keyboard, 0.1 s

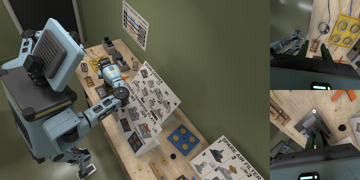R -153 1071 899, 0 100 1, 100 0 10, 8. L -387 998 1065, 1 100 0, 86 -1 51, 41. Base. Camera 1170, 5 79 62, 100 -6 0

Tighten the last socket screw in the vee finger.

R> x8
